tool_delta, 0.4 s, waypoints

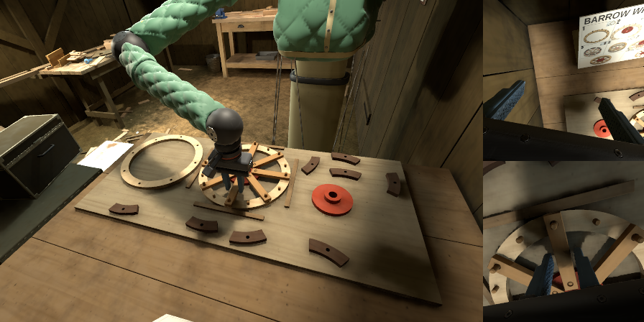R -63 489 463, 0 100 0, -95 0 31, 31. L 272 100 38, -6 98 -19, -79 7 61, 110. Camera 531, -6 64 76, 100 9 0

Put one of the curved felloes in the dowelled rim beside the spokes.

R523546465499500469512 L500500500
